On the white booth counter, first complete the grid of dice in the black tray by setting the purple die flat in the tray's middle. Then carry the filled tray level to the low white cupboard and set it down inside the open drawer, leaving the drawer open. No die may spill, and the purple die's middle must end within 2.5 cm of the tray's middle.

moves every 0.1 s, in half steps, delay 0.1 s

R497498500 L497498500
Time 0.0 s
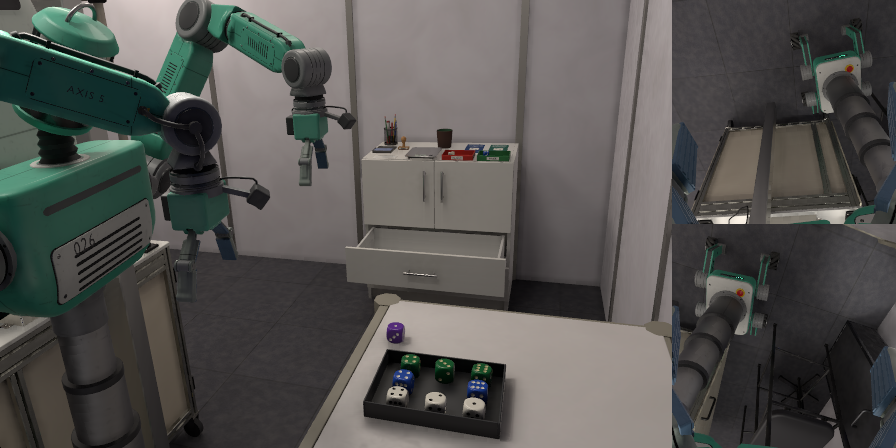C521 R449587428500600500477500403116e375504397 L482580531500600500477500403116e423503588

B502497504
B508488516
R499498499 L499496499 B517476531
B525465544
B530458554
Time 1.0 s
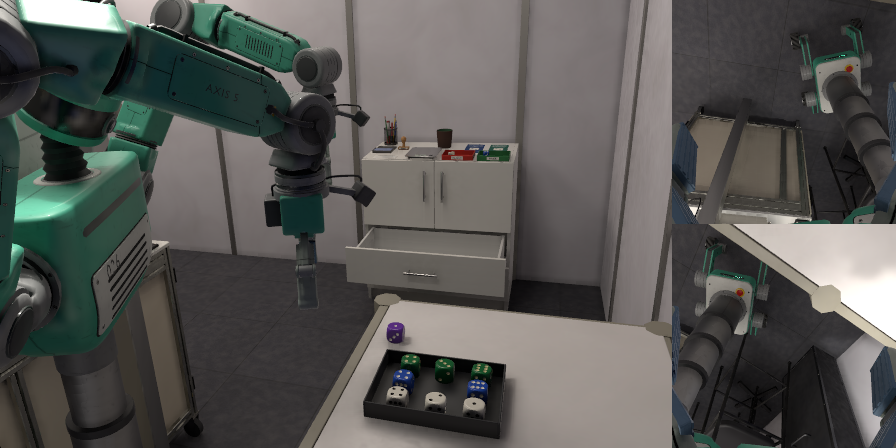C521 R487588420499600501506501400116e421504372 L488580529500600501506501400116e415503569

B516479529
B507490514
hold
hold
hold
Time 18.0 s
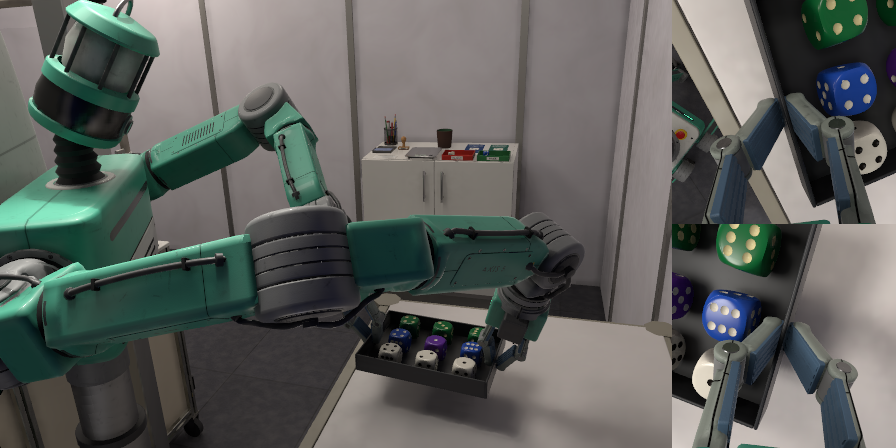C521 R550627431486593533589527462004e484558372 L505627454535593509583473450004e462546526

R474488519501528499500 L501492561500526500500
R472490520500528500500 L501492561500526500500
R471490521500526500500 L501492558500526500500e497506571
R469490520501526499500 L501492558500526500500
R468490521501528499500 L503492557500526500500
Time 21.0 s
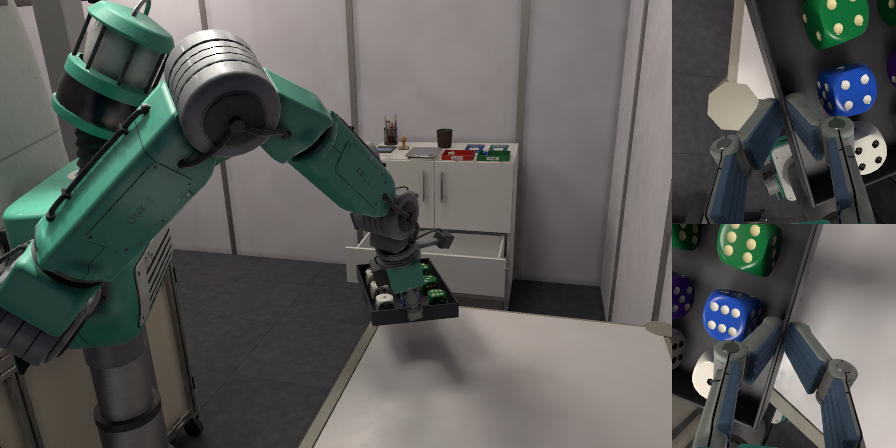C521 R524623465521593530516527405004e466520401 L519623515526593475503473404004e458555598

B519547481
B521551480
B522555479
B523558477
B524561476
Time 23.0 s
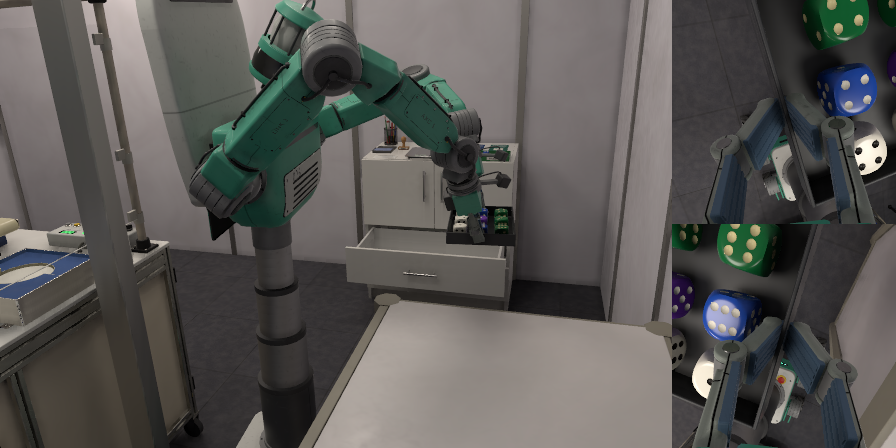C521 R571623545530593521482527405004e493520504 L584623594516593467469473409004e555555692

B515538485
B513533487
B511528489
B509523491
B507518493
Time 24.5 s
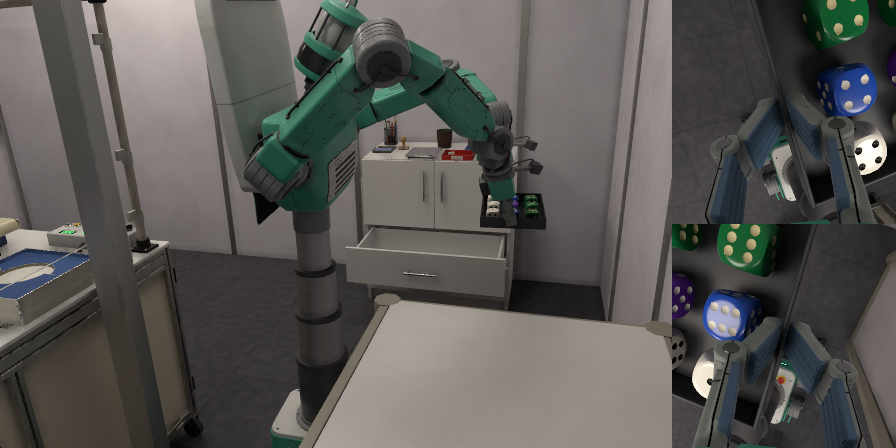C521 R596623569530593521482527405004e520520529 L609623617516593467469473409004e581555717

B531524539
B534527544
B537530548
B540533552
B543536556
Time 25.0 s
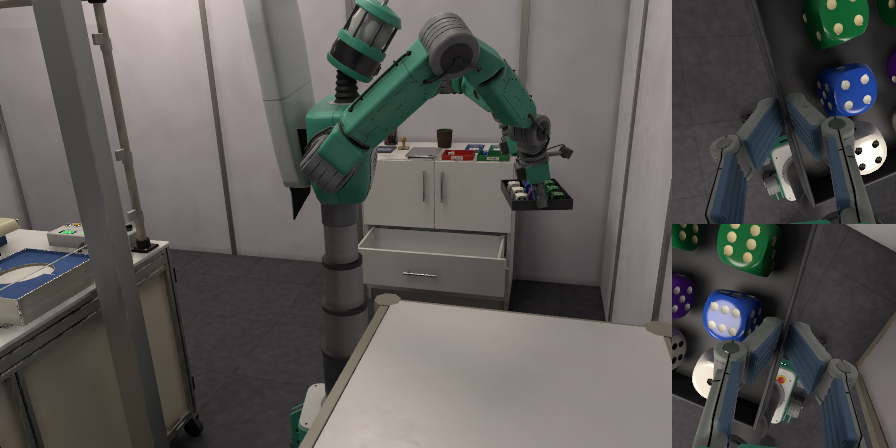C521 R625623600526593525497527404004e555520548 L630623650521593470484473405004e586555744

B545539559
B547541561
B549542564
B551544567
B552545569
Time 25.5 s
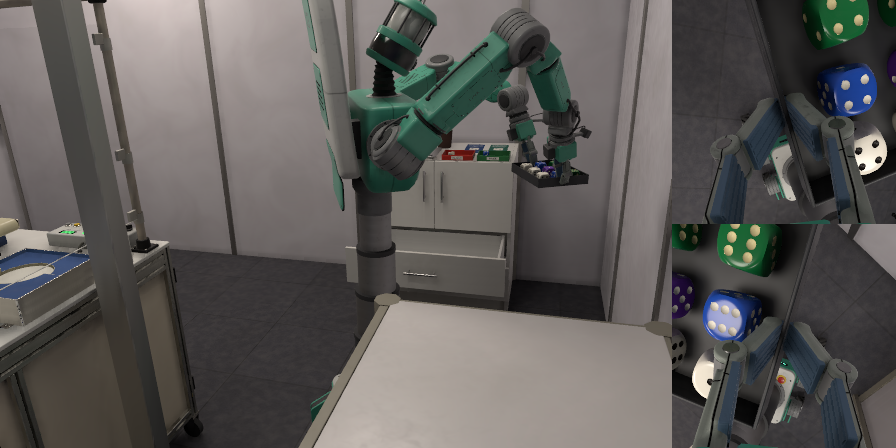C521 R656623652519593531519527406004e601520586 L650623702527593476506473404004e586555783

B553546571
B554547571
L494494503 B555548572
B555549574
B555549574
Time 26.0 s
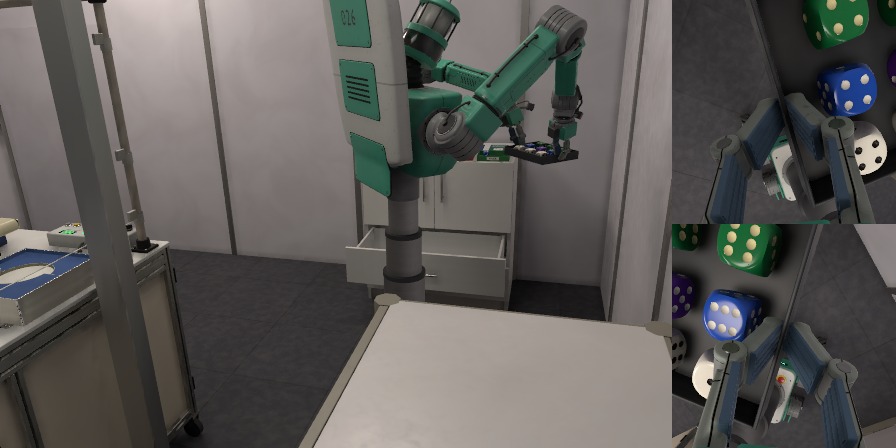C521 R677623720510593535544527414004e641520641 L658623766533593484532473409004e574555827

B555549573
B554547572
B554547571
B553546570
B551545568
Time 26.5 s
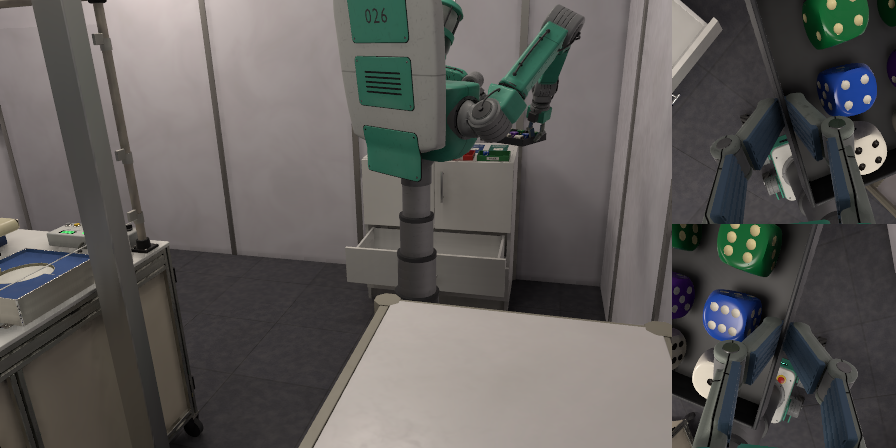C521 R678623794500593536566527430004e666520708 L647623833536593494556473422004e549555868

B550543567
B549542564
B547540562
B544538558
B542536555
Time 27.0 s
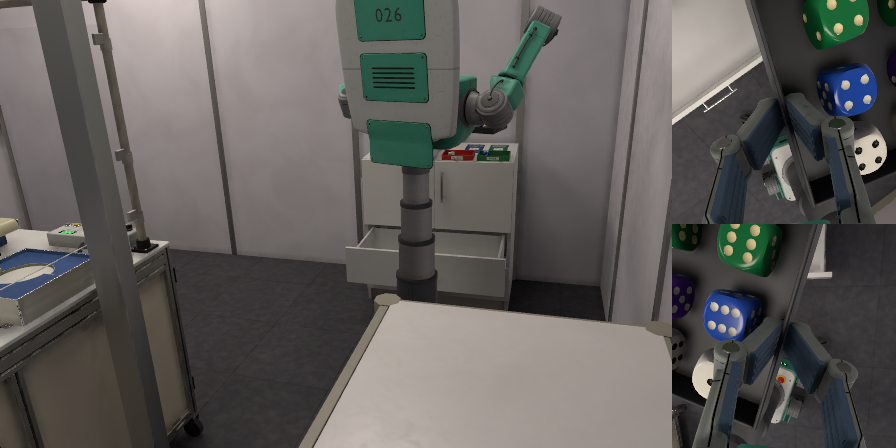C521 R662623859491593535582527449004e672520772 L622623888536593503574473438004e519555897

B539533552
B536530548
B533528544
B531525539
B527522534
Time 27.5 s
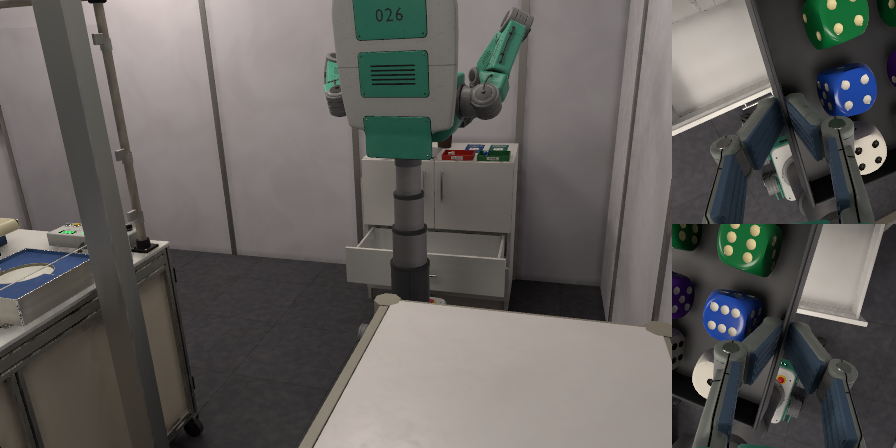C521 R638623904485593533590527466004e665520820 L593623925535593510584473454004e491555914

B523519530
B520516525
B516512520
B512509515
B507506510
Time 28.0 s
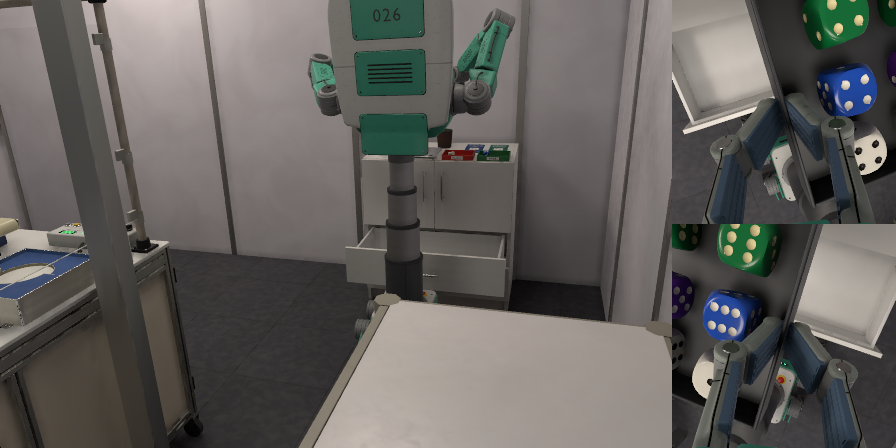C521 R621623927482593531593526475004e658520847 L574623943534593514589473463004e474555921

B503503505
hold
hold
hold
hold
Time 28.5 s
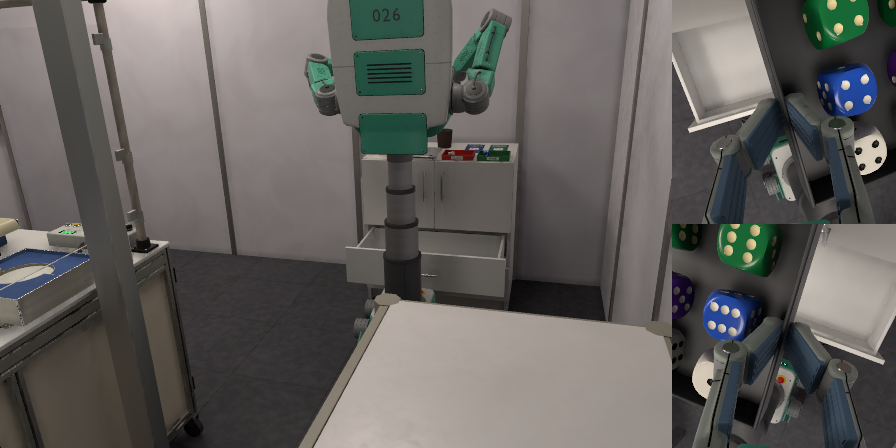C521 R618623930481593531594527477004e656520851 L571623946534593515590473465004e471555922

hold
hold
hold
hold
R500498497 L500496497
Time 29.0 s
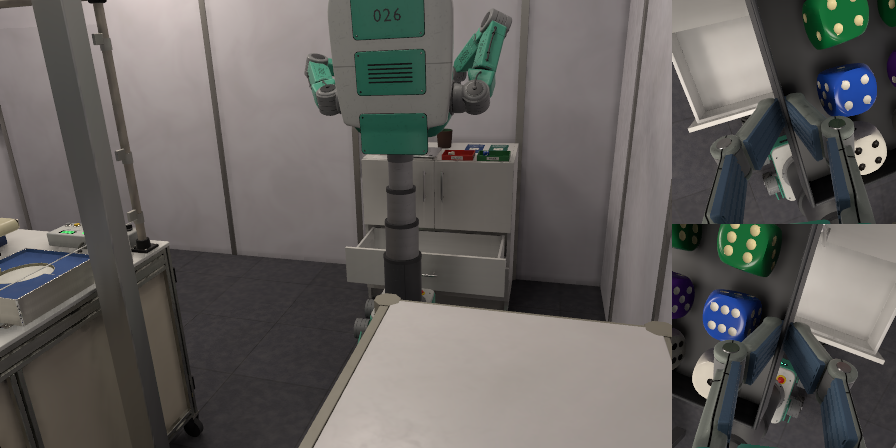C521 R618623930481593531594527477004e656520851 L571623946534593514590473465004e471555922

R500500497 L500500497
R500504497e504514504 L500504497e504512502
R500510497e504522504 L500510497e504520502
R499516496e504530504 L500518497e504526502
R502522496e504534502 L500522497e503532500
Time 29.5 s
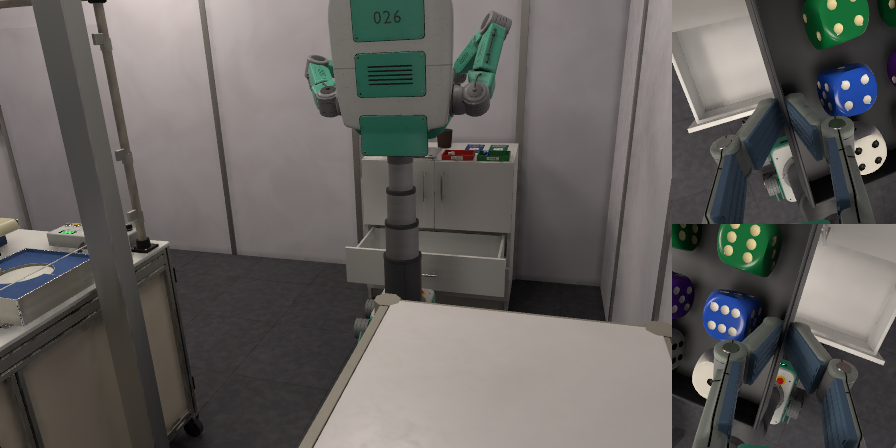C521 R618626930481593530594527477004e656522851 L571626946533593514590473465004e471557922

R502530496e504542504 L499528496e501538501
R500536497e504546507 L499534496e503542503
R500542497e502548509 L500542497e506546503
R502546496e501550510 L500546497e506548503
R502540496e503546506 L500540497e504544502
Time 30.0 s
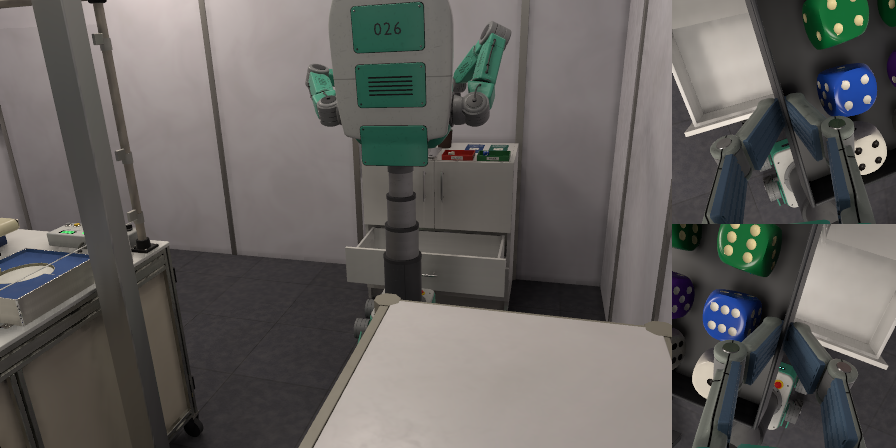C521 R618637930481593530594527478004e656532852 L571637946533593514590473465004e471566922

R500536497e503546506 L500536497e504542502
R499534496e504546504 L500534497e504542502
R500536494e504546504 L500534497e504544502
R500534497e503544503 L500532497e501542501
R500534497e504546504 L500534497e501542501
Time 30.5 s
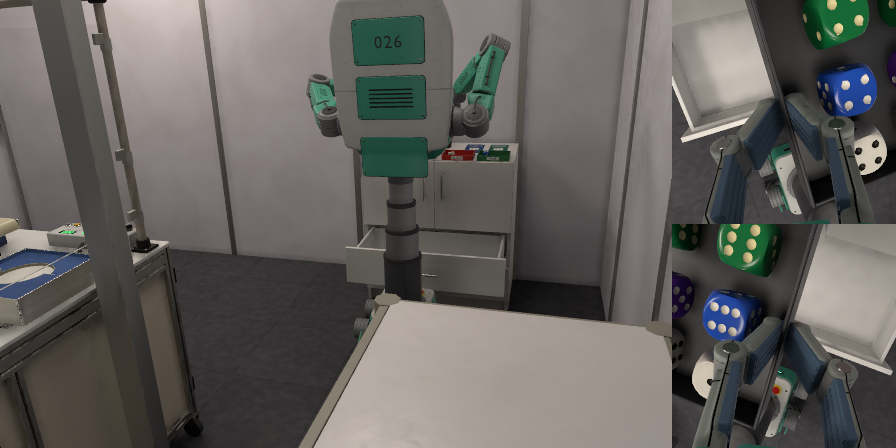C521 R618648930481593531594527477004e655543852 L571648946533593514590473465004e471578922

R500534497e504546504 L500534497e503542500
R502536496e504546504 L500536497e504544502
R500534497e504546504 L500534497e503544503
R500534497e504544504 L500534497e501542501
R500532497e503544503 L500532497e503540500
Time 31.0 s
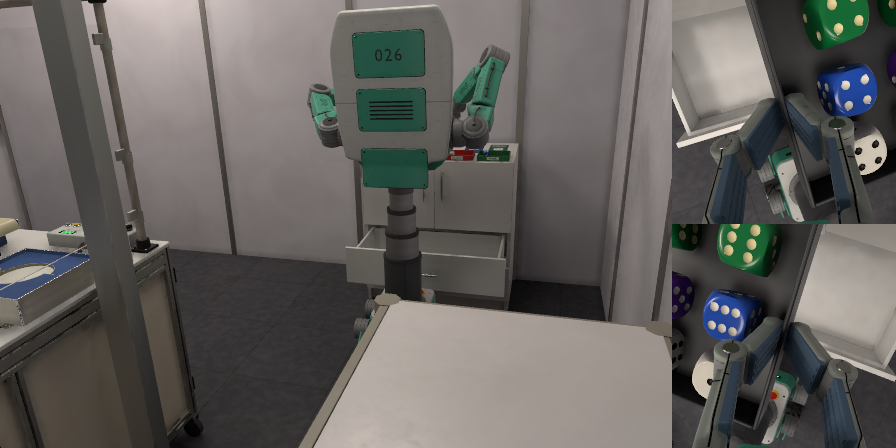C521 R618659930481593530594527477004e656554852 L571659946533593514590473465004e471589922

R500538497e501546504 L500536497e504544502
R500538497e504548504 L500538497e503546503
R500536497e506546503 L500536497e501544501
R500532497e504544502 L500532497e501542501
R499536496e503546503 L499536496e501544501
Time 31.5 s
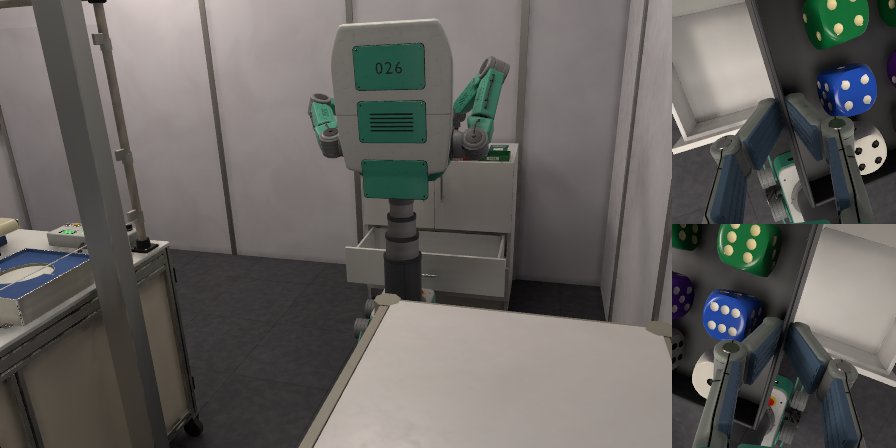C521 R619670930481593530594527477004e656565852 L571670946533593514590473465004e471600922

R500538497e504548504 L500538497e501544501
R500536497e504546504 L500536497e504544502
R500536497e504546504 L500536497e504544502
R500534497e503546503 L500534497e501544501
R500536497e503546503 L500536497e501544501
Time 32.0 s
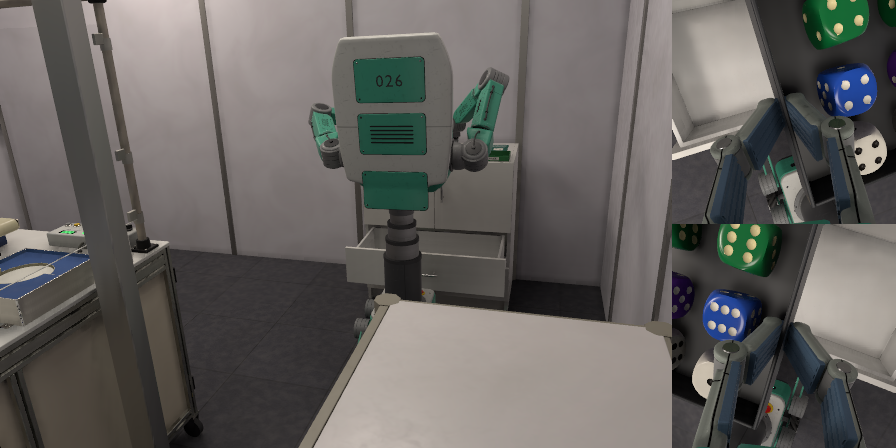C521 R618682930481593530594527478004e656577852 L571682945533593514590473465004e471611922

R500538497e503546506 L500538497e501544501
R500536497e504544504 L500536497e501542501
R500534497e503544503 L500534497e503540500
R500536497e503546503 L500536497e503544500
R500536497e503548503 L500536497e501546501
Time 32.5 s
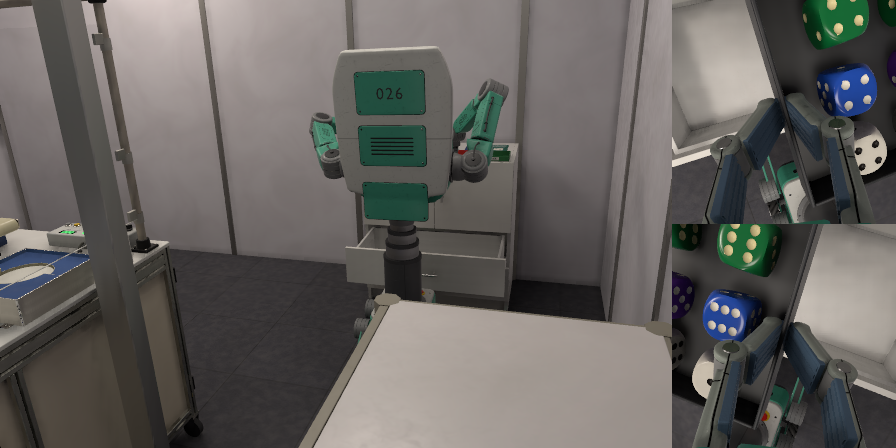C521 R619693930481593530594527478004e655588852 L571693945533593514590473465004e471622922

R500538497e504548504 L499538499e501546501
R500538497e504548504 L499536499e501544501
R500538497e504546504 L500536497e503544503
R500534497e503544503 L500534497e504542502
R500534497e503544503 L500536497e501544501
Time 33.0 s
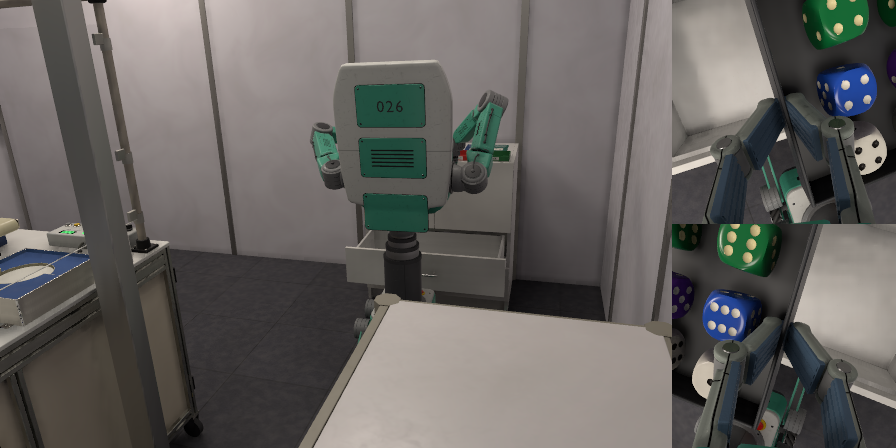C521 R618704930481593530594527477004e656599852 L571704945533593514590473465004e471634922

R500534497e503544503 L500534497e501544501
R500530497e504544502 L499528499e501540501
R500520497e506540497 L500520500e501536499
R500514497e504530502 L500514497e503528500
R500508497e503518506 L500508497e501516501
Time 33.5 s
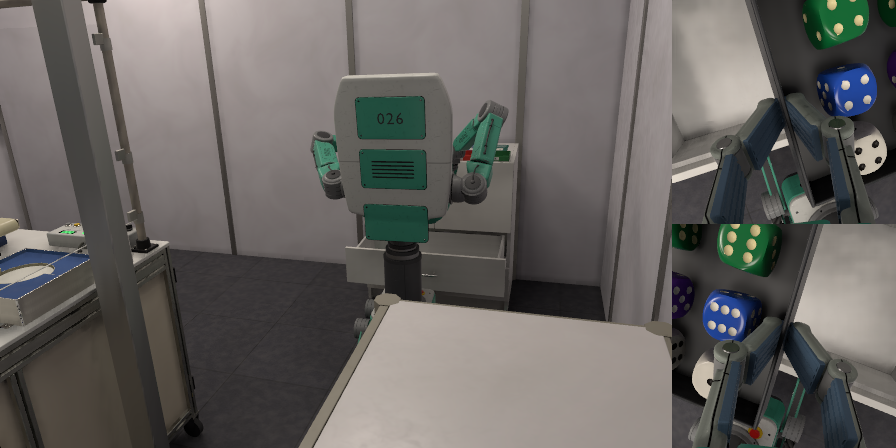C521 R618713930481593530594527477004e656610851 L571713945533593514590473465004e471644922

Re503510506
hold
hold
hold
R501512499 L500512500
R500530500 L500530500
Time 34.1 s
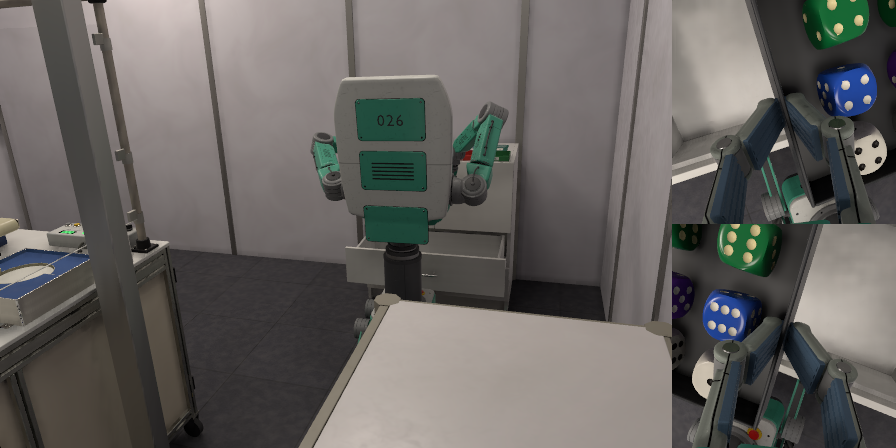C521 R618714930481593530594527477004e656611851 L571714945533593514590473465004e471646922

R501552501 L501552501
R503568503 L501568504e512542513
R503586503500502500500 L503586506
R501596504 L503596506500502500500
R503598503 L503598506e522554512
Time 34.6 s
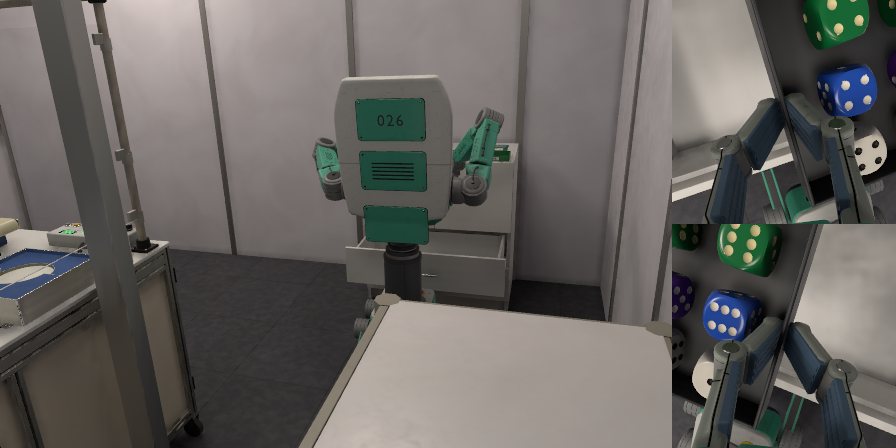C521 R619731931481593530594527477004e653619860 L571731947533593514590473465004e474654925

R503598503 L503598506e524560511
R503600503 L503598506e525564510
R501600504501502499500 L503598506501500499500e522564507
R503600503 L503598506e527562506
R503600503e491550519 L501600504e528566501
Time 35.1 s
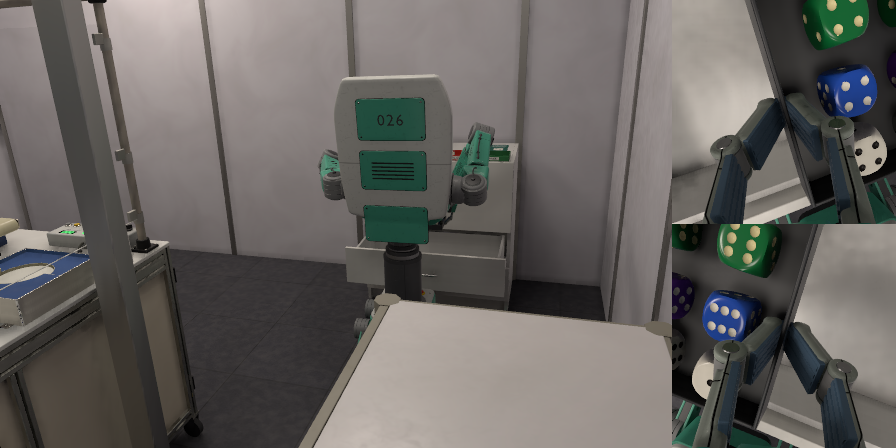C521 R620759933481593531593527476004e648637873 L572759949534593514589473464004e480670928

R501598504e491592532 L503598506501500501500e531568499
R503600506500502500500 L503598506e533570495
R503602503 L503600506e532574490
R503594506 L503592506501502499500e532570487
R501584501 L501582504e530564486
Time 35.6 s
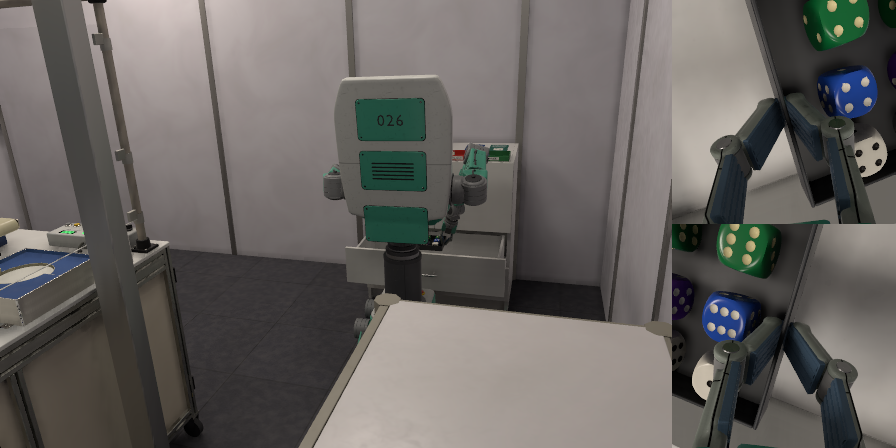C521 R620788935481593530593527475004e646662881 L573789951533593513589473463004e488688927

R501568501 L503568503e526556484
R501546501503502500500 L501544501
R501526499 L500526500
R501510499 L500510500
hold
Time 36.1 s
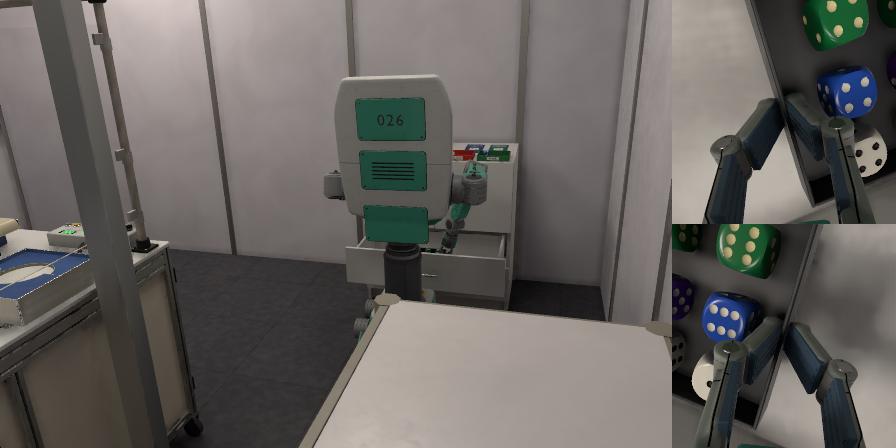C521 R620806936481593531593527475004e645680881 L573806953534593513589473462004e494701923

R500496497500500500500
hold
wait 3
R501494499
hold
R500496500
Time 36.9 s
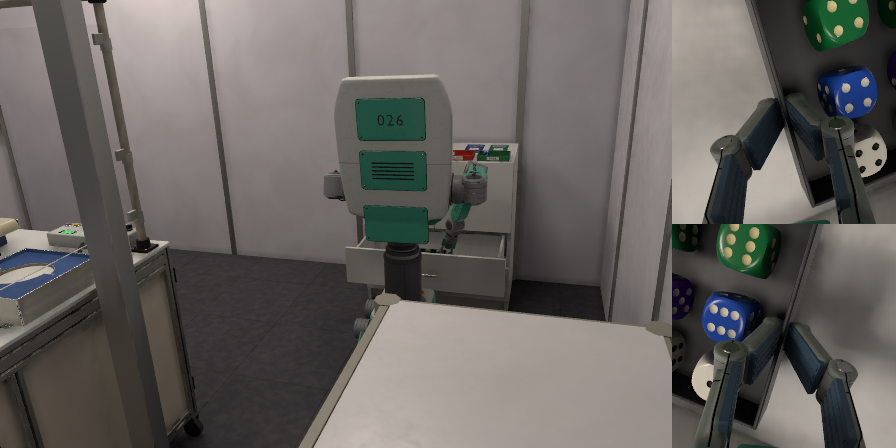C521 R621806936481593531593527475004e645681881 L573807953534593513589473462004e494701923

hold
hold
hold
R500506497 L500506497
R500520497 L500520497
R500534497 L500534497
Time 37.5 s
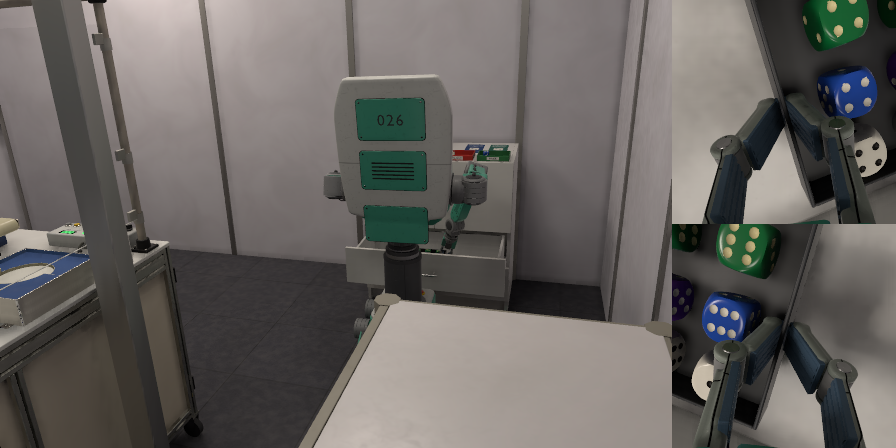C521 R621807936482593531593527475004e645682881 L573807953534593513589473462004e494701923

R500540500 L499540499
R501534499 L499534499
R500524497 L499524499
R499516499 L499516499
R500512497 L499512499
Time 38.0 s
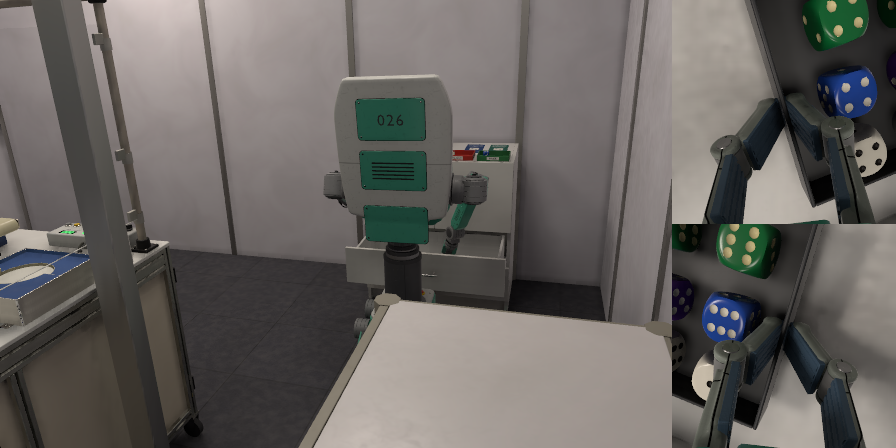C521 R621818936481593531593527475004e646693879 L574818953534593513589473462004e498709920

R500510497 L499510499
R501508499 L499508499
R500502500 L499502499
R500502497
hold
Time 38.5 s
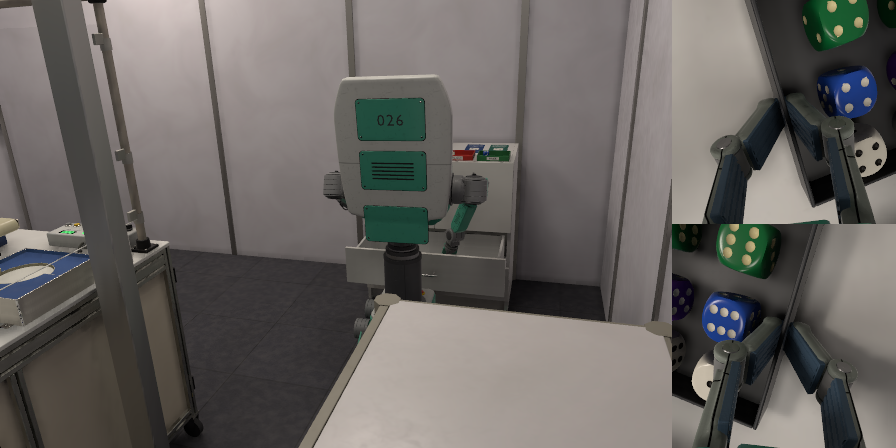C521 R621820936481593531593527475004e646697878 L574820953534593513589473462004e500712918

hold
R500504497500500500514 L499504496500500500514
R500504497500500500506 L499504496500500500506
hold
hold
hold
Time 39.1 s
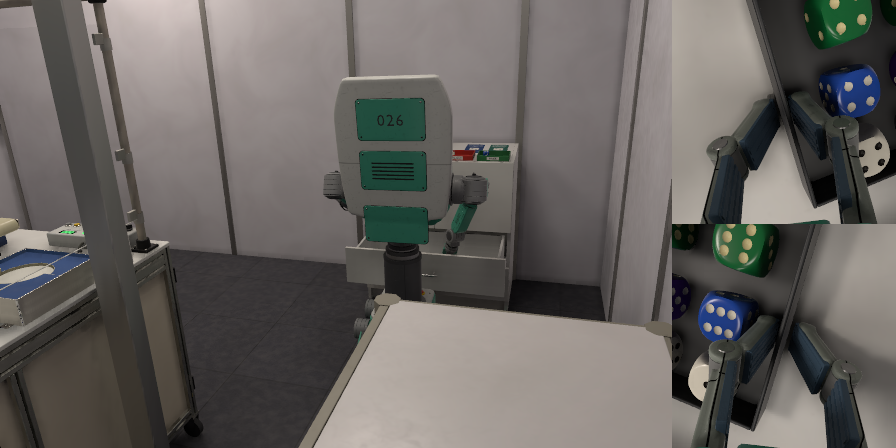C521 R621822936481593531593527475012e646698878 L573821953534593513589473462012e500712918

hold
R499488499 L499488499e496502501
R499476499 L499476499e490492507
R499462499 L499462499e487478512
R499450499 L499450499e485466516
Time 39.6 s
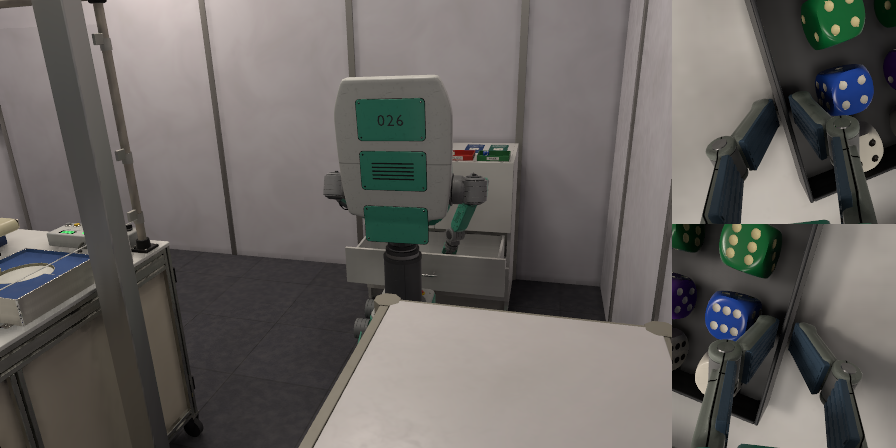C521 R621818936481593531593527475012e646695878 L573819953534593513589473462012e498711919

R497450497 L500450497e489468515
R497462497 L501460499e492478510
R499478499 L500476497
hold
R500494497
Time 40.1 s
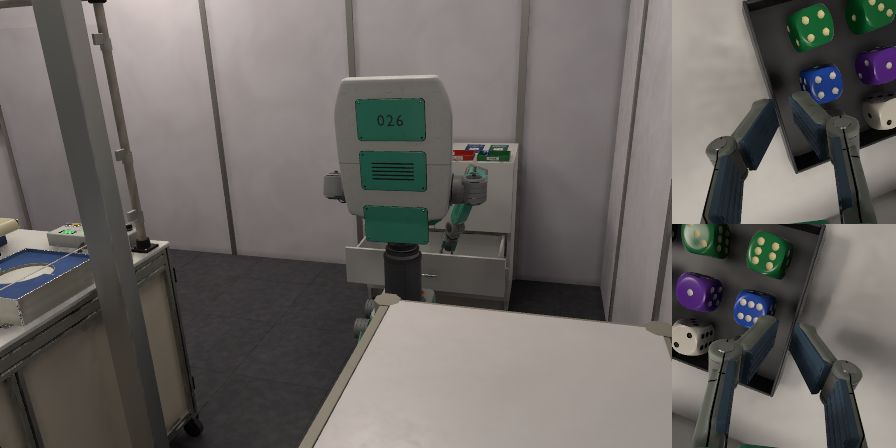C521 R621809936481593531593527475012e645684881 L573809953534593513589473462012e495703922

hold
hold
R499480499500500500540 L501478499500500500540
R499456499500500500540 L501456499500500500540
R500430500500500500540 L499428499501500501540
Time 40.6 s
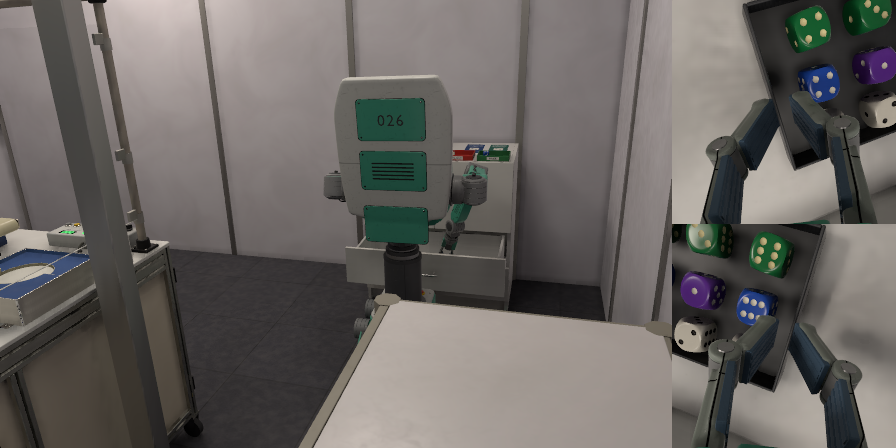C521 R621807936481593531593527475012e645682881 L574807953534593513589473462012e494702923

R500414497500500500540 L499412496500500500540e474446516
R500402497500500500540 L499402496500500500540e472444514
R499400493500500500540 L496402493500500500520e473442511
R499402484500500500520 L492402488e470436508
R500406473 L484406479e464440505
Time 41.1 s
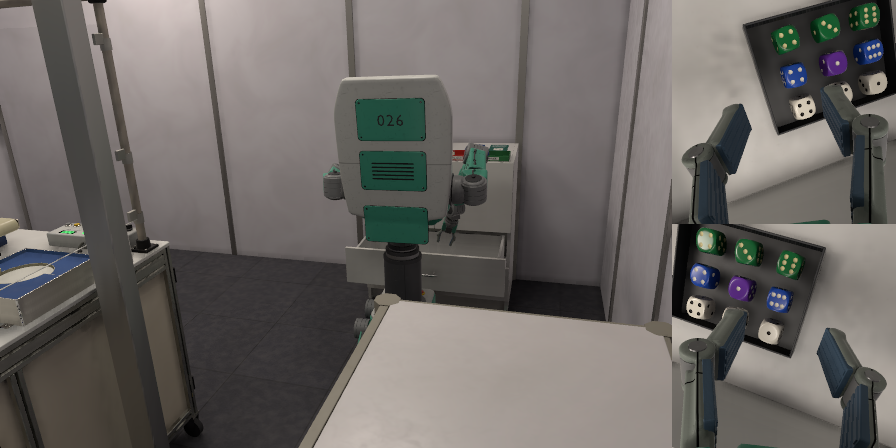C521 R621782935482593532593527475059e645659880 L573782952534593514589473462052e487686927

R500412465 L479410471e462446502
R501422459e509462486 L475420466e460452498
R502440466e508446476 L480442472
R503460476 L488462481
R499482487 L493480490
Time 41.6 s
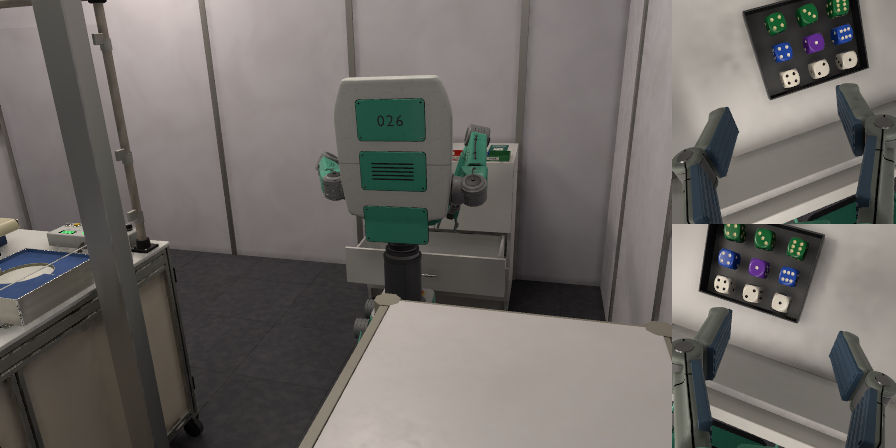C521 R621762926482593532593527475069e645637873 L567763945534593514589473462069e476670927

R500494494
hold
hold
hold
R499498499
hold
